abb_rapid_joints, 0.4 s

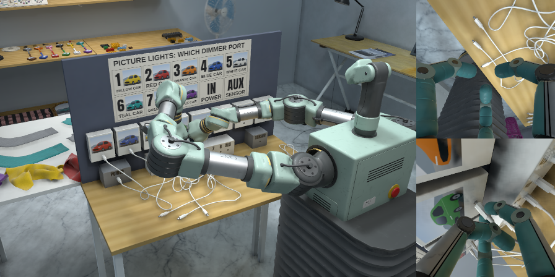R joints 91 -19 -100 49 -142 61 85, 681 247 125, 71 29 -64, -70 37 -61, 19, tips 0 28 102, 7 3 146, -16 7 151. L joints 127 68 -112 104 -117 124 -13, 420 415 210, -1 1 -100, 100 -9 -1, 28, tips 0 22 133, 19 -11 133, -19 -10 132. Torso joints 282. Base. Camera -649 927 924, 76 -46 -47, -51 -86 0
T_ROB_R: MoveAbsJ [91.4,-19.4,-100.5,48.7,-142.5,60.6,85.0], vmax, fine, tool0;
T_ROB_R: g_MoveTo 19.2;
T_ROB_R: Set_thumb [0.0,28.4,102.4];
T_ROB_R: Set_index [6.8,2.8,145.9];
T_ROB_R: Set_middle [-15.5,7.0,150.7];
T_ROB_L: MoveAbsJ [126.9,67.7,-111.5,104.2,-117.4,124.0,-13.1], vmax, fine, tool0;
T_ROB_L: g_MoveTo 28.0;
T_ROB_L: Set_thumb [0.0,22.1,132.9];
T_ROB_L: Set_index [19.5,-10.8,132.8];
T_ROB_L: Set_middle [-18.9,-10.5,132.2];
Set_torso [281.6];
Set_base [0.0,0.0,0.0];

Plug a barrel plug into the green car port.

T_ROB_R: MoveAbsJ [91.2,-19.5,-100.2,47.5,-142.1,60.1,84.2], vmax, fine, tool0;
T_ROB_R: g_MoveTo 4.4;
T_ROB_R: Set_thumb [0.0,28.7,101.6];
T_ROB_R: Set_index [0.2,1.4,143.0];
T_ROB_R: Set_middle [-6.7,3.4,147.4];
T_ROB_L: MoveAbsJ [126.8,67.6,-111.5,104.0,-117.3,124.0,-13.1], vmax, fine, tool0;
T_ROB_L: g_MoveTo 28.1;
T_ROB_L: Set_index [19.4,-10.7,132.8];
T_ROB_L: Set_middle [-19.0,-10.6,132.2];
Set_base [0.1,0.0,0.0];
